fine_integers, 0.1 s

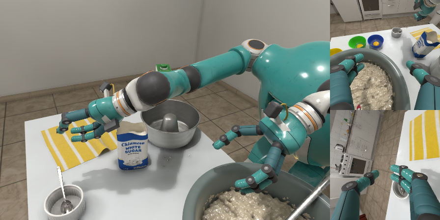R 819 -137 197, 74 -41 -54, -66 -24 -72, 24, tips 0 -21 145, 12 20 146, -12 20 147. L 550 125 212, 75 -24 -62, -30 -95 0, 95, tips 0 57 145, 12 -55 147, -12 -55 147. Camera 837 320 531, -44 -72 -54, -87 49 6
81901,-13663,19721,-18526,17686,-13549,2379,0,-2110,14537,1152,1981,14633,-1151,1976,14651,55041,12538,21221,26778,-4127,13063,9526,0,5690,14528,1152,-5542,14666,-1152,-5548,14666

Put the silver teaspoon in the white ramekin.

79824,-14088,24820,-18527,17710,-13562,2385,0,-2140,14565,1151,1990,14627,-1152,2030,14636,55028,12542,21223,26781,-4127,13062,9520,0,5751,14524,1152,-5578,14659,-1151,-5587,14674
